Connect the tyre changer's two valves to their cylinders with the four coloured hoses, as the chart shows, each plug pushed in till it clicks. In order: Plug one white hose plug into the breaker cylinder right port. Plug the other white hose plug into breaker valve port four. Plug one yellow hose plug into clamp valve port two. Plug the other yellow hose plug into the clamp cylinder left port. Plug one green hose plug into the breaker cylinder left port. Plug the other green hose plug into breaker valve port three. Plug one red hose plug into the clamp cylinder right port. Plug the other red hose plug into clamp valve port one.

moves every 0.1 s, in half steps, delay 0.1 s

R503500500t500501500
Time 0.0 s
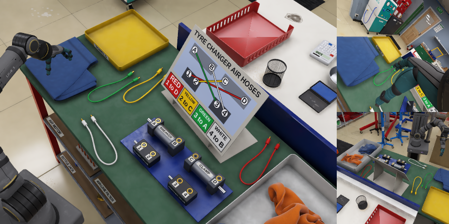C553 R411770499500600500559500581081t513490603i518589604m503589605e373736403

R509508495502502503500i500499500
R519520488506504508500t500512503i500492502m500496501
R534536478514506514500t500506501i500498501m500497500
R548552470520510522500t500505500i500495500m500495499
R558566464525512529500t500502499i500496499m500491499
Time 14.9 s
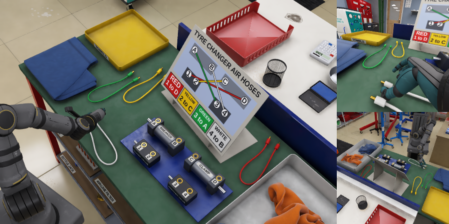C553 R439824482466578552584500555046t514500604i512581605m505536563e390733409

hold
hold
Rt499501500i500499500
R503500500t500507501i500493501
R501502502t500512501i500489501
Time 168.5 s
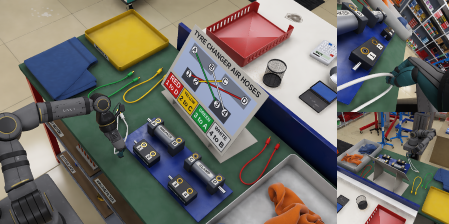C553 R470823437500600501550501414000t512536605i518538604m504541605e387761420

R507528487
R505514491500502500500
hold
hold
hold
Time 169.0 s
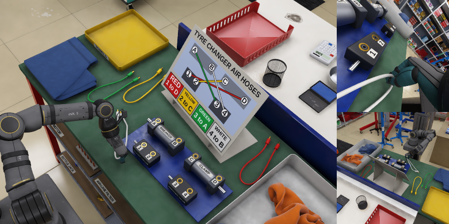C553 R470827435499600501549501413000t512536605i518538604m504541605e388762421

R502502499t503520492i498491496m500494498
R502506499t503525489i498488494m500493497
R502510499t503516493i498495497m500498498
R502512499t502507497i498500499m499500499
R502510499t501493500i500510501m499508500
R502508499t502484501i501514501m500514501
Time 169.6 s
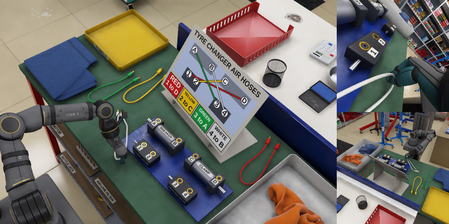C553 R470828435499600501549501413000t511539603i517539604m504542604e388763421

Rt502478501i500519501m500517501
Rt501479500i500521500m500516500
Rt500485500i500516500m500514500
R502498499i500509500
R502486499
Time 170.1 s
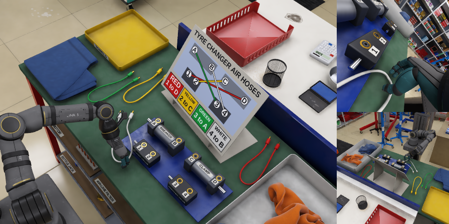C553 R470829435499600501549501413037t513514604i518564605m503563605e388763421

R502468499500498500500t500499500
R502446499500494500500
R500430500502488499500
R498430507503478498500
R494438515505470496500
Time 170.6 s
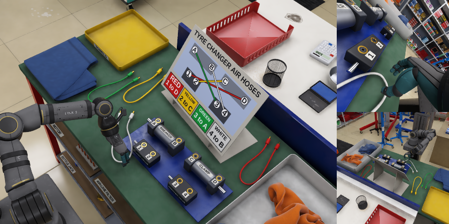C553 R470823435500600501551501414044t513511604i518567605m503568605e387760420

R491450527505464496500
R488458540506460498500
R486466550506458498500
R484474554508456497500
R483482552506456495500
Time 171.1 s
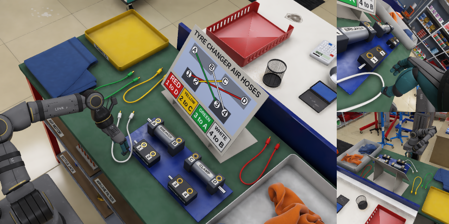C553 R468813441501600504570502428044t513511604i518567605m503568605e382754414

R484488548506458495500t500503500i500497500m500497500
R488494546506458495500t500505500i500495500m500495500
R489498544508458497500t500505500m500495500
R489500544508458497500t500505500i500496500m500496500
R489502544508458497500t500505500m500499500
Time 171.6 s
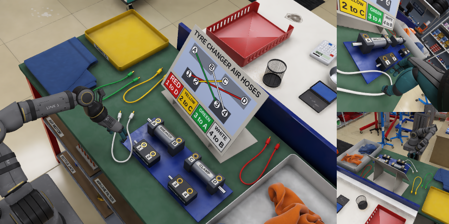C553 R465810451502600509587502451036t513515604i518563605m503563605e378751410

R491502543506458495500t501517496i500489498m500495498
R491502543506458495500t500503500i500498500m500499500
R489502541508456497500t500496501i500502501
R491502540508456497500i500505501
R491502540508458497500
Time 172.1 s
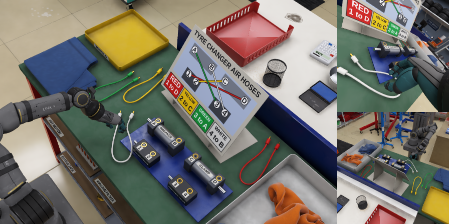C553 R463811460501599514598501481027t513521604i518559605m503560605e378747406

R491504540506458495500
R491506540506458495500
R489508541508458497500
R492510542508458497500
R494514541508456497500
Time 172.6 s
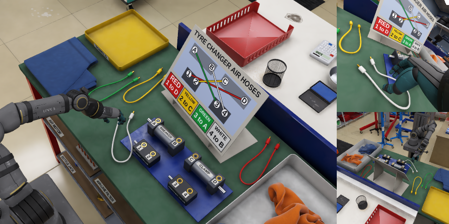C553 R461812468500598518600499506031t513518605i518561605m503561605e380743404

R497516541508456497500
R495518539508458497500
R497516535508464497500
R497512528506472498500
R498506517503482498500
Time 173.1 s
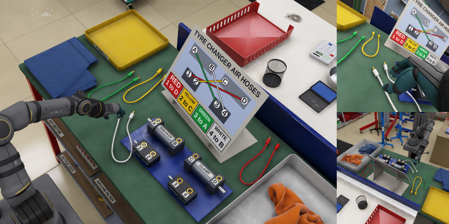C553 R459815476496598522594496534031t513518605i518561605m503561605e389737403

hold
hold
hold
hold
R511500504501506502500t500503500i500497500m500498500
R517500509501512502500t500507499m500499500
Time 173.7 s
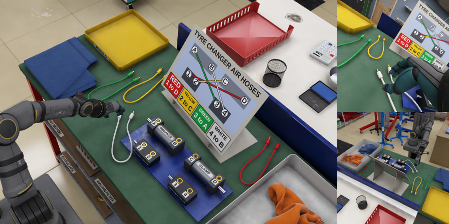C553 R459816478496597522591494541031t513518605i518561605m503561605e392735402

R530500515500522500500t501516496i500491498m500496499
R538502519500528500500t500504499i500498500m500499500
R542502521502534499500t500496501i500501501m500499501
R543502522502536499500i500503501m500500501
R540504522502536499500
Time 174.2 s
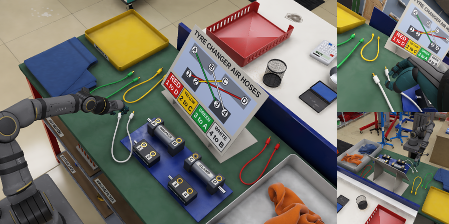C553 R464816481499597523596495528019t513526604i518556605m503558605e390741408

R540504519499536498500
R536506517499538498500
R534506517499538498500
R530508515502538499500
R527510515502538499500
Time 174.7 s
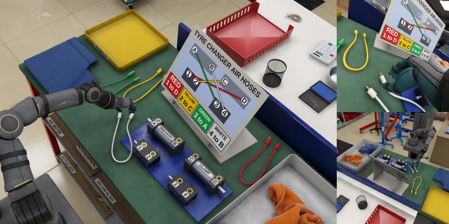C553 R471817485505597522600494504024t513521605i518557605m503558606e388754418

R523512513502538499500
R517514512499536498500
R515516509499536498500
R512518506500536500500e529538520
R510522503500536500500e532528518
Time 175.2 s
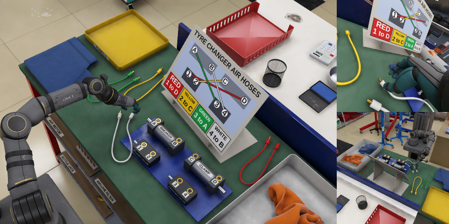C553 R476820488512597520597493477024t513521605i518557605m503558606e393767424

R507524502500534500500e534520514
R506528501502524499500
R503530500502514499500e518510506
R502524499
R502514499500502500500
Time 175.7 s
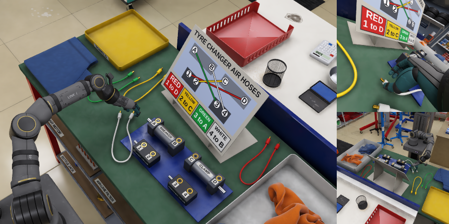C553 R477825488515597518591493460024t513521605i518557605m503558606e397770426

hold
hold
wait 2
R500500497
R499498496504498499500
R499500496508498501500
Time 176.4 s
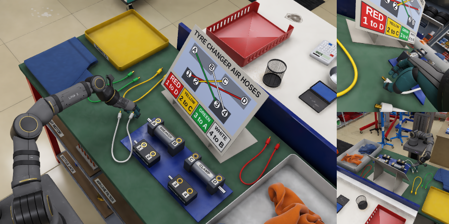C553 R477826488516597518591493459024t513521605i518557605m503558606e397770426

R499500493513496500500
R499502493517496499500
R499504493519496498500
R501506492519496498500
R501508492517496499500
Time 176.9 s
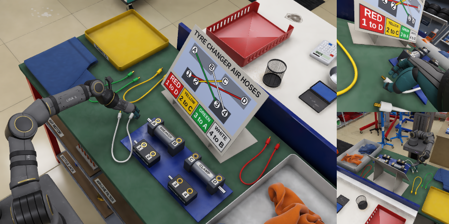C553 R477827488516595526592496461024t513521605i518557605m503558606e394768425

R499512493514496499500
R499514496
R500514497
R502512499
hold
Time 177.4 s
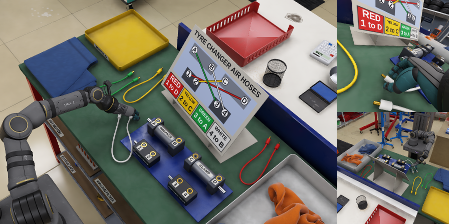C553 R476829487516592535593498463024t513521605i518557605m503558606e391767424

hold
R502500499
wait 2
Rt500505500i500496500m500496500
Rt500506500i500495500m500495500
Rt500506500i500495500m500494500
Rt500506500i500495500m500495500
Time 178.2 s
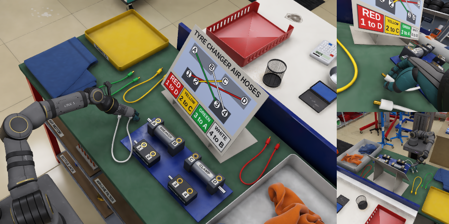C553 R476830487516592535593498463018t513525605i518554605m504555605e391767424

Rt500505500i500495500m500495500
Rt500500499i500499500m500495500
Rt500504498i500497499m500499499
Rt500509497i500495498m500499499
Rt501513496i500493497m500498498
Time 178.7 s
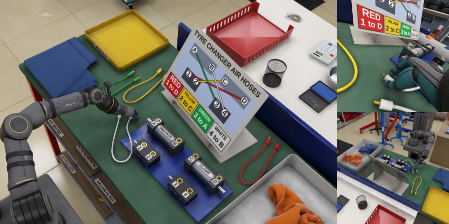C553 R476830487516592535593498463011t513527604i518551606m504550605e391767424

Rt501513496
Rt501511497m500497499
Rt501508498i499495499
hold
R502494499i499494498
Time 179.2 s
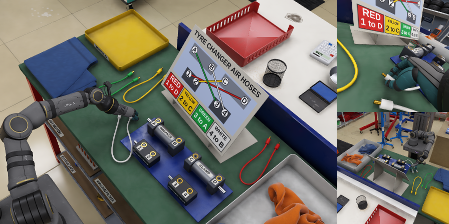C553 R476830487516592535593498463010t513529604i518551605m504550605e391767424

R502476499t501509497
R500456500497498500500
R501438502486494498500
R504428502473490498500
R510426500462486497500
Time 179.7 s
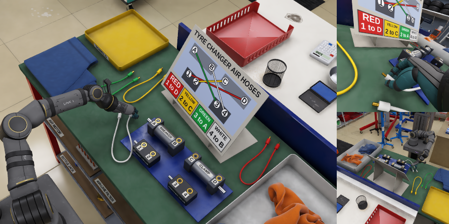C553 R476825487516593533593497464010t513529604i518551605m504551605e391765423

R516428495456484496500
R523434490455482498500
R528442483455482498500
R534450478455482498500
R540458473453482496500
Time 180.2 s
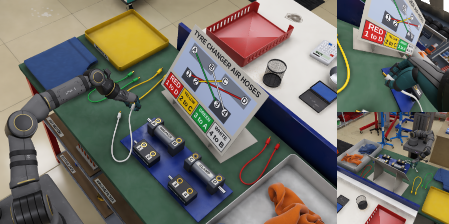C553 R480811485516599506596486477010t513529604i518551605m504551605e398762424

R545464470453482496500
R550470466453482496500
R553476463455482498500
R557482460455482498500
R561490457455482498500
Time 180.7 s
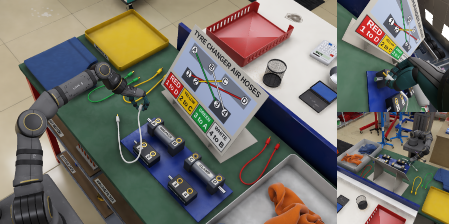C553 R488804478519596477598479495010t513529604i518551605m504551605e406763425

R562496456453482496500
R564500455453480496500
R564502455453480496500e528510506
R562504453453482496500
R561504454455482498500
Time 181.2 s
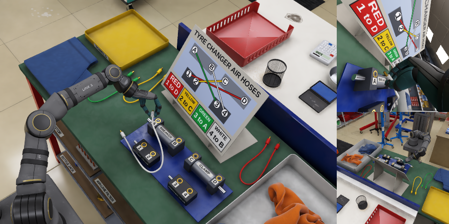C553 R499803470525585454597478512010t513529604i518551605m504551605e410765426

R561504454455482498500
R559504456455482498500t500504499i500495499m500501500
R559504456453482496500m500501500
R556504458453482496500
R551506462453482496500
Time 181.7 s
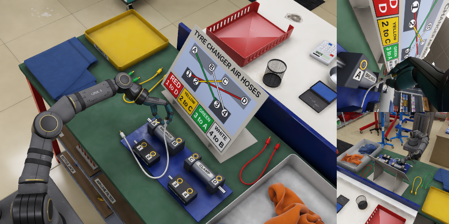C553 R511804461533568434594483529005t513532603i518549605m504549604e415768427

R546510464453482496500
R541512468455482498500t500504499i500498499m500499500
R535516470455482498500t499496502i500502501m500501501e502514503
R492496506511504501500t499500502i500499501m500497501e499494498
Rm500496500
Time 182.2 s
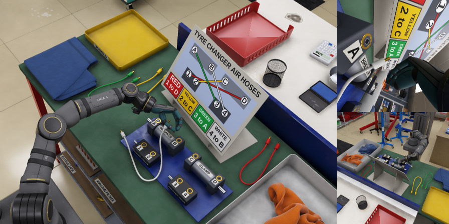C553 R521805453544542420589494545003t513533604i518547605m504549605e417772428

Rt500505500i500496500m500495500
Ri500496500m500495500
Rt501505498i500497499m500499499
Rt501509497i499494498m500498499
Rt502514495i499492496m500497498
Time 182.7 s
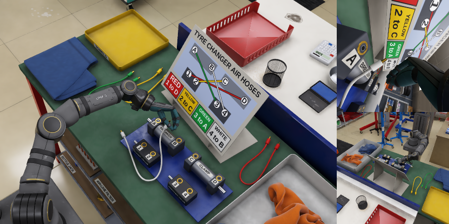C553 R517804456539552424591489540000t512535605i518544606m504543605e416771428

Ri499491497
hold
hold
R502494499507502499500t502510496i500492497m500498499
R502490499514504499500t502501499i500500499m500504500
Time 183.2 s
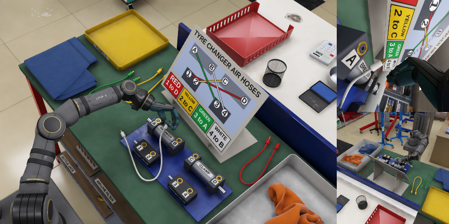C553 R517804456539553425591489540000t512538604i517544606m503543605e416770428

R502484499526506497500t501488501i500510500m500510501
R499482498534506498500t501482500i500515500m500511500
R499480498542508498500m500512501
R499480498543508497500t500491500
R499484498545508495500t500496500
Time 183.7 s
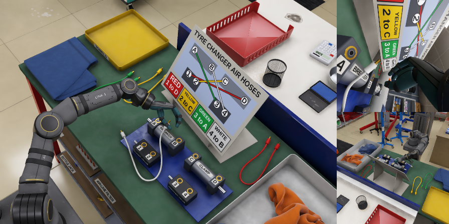C553 R517802456537566435592480533022t513522604i518557606m503556605e414766427

R496488498545508495500
R493492498546508497500
R493494498544508498500
R492496496544508498500
R492496496544508498500
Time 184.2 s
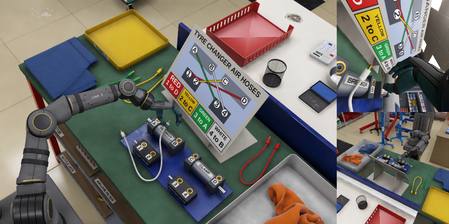C553 R516801457536580453593471522026t513520604i518559606m503559606e411762426

R489498496543508497500
R488498497545508495500
R486498496545510495500
R485498497546510497500
R483500495544508498500
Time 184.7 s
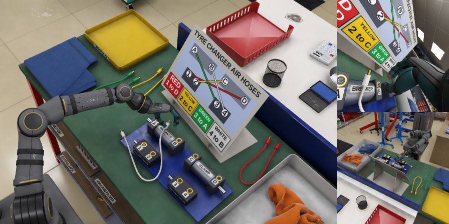C553 R514800457537590476593464507026t513520604i518559606m503559606e405758424

R485500494544508498500
R486500496543508497500
R486502496543508497500
R488502497543508497500
R488502494546508497500
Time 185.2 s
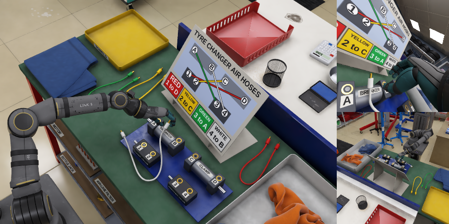C553 R511801457538593501592462491026t513520604i518559606m503559606e399756421

R489502496546508497500
R491504495546508497500
R492504496543510497500
R493504495543510497500
R498506494543508497500
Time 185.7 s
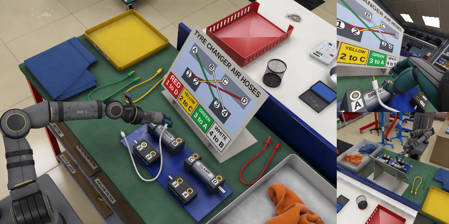C553 R508801458541586529590466473026t513520604i518559606m503559606e394754419

R499508493544508498500
R501514494546508497500
R501520494546508497500
R499526493545508495500
R499530493543508497500
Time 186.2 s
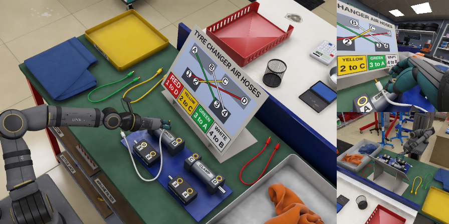C553 R508803458545575549588473460026t513520604i518559606m503559606e393753418

R499528493537508499500
R501524494530506499500
R502514496520504499500
hold
hold
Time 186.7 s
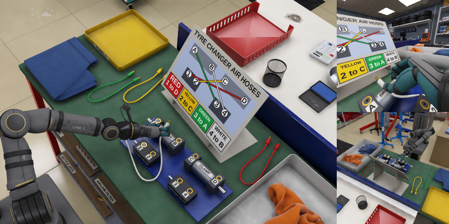C553 R508807457548561563585482451026t513520604i518559606m503559606e393753419

hold
R502500499
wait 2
R501500502498504501500
R501502504498506501500
R503502510497510502500
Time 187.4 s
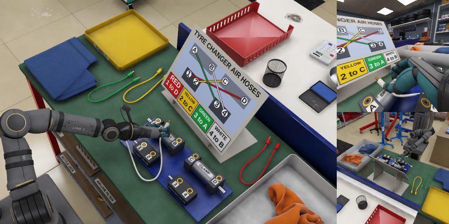C553 R508808457549560563585483450026t513520604i518559606m503559606e393754419

R504504515495514504500
R508506517494518502500
R508510519494518502500
R512514521495516504500
R515518522495514504500e509562518
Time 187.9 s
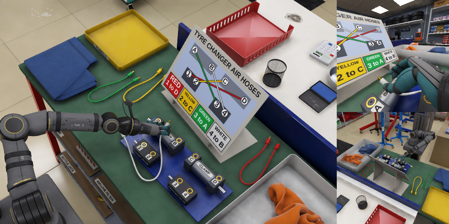C553 R509809461554563555579483442026t513520604i518559606m503559606e389770424

R518518519497510502500
R517518515
Re512510506
hold
hold
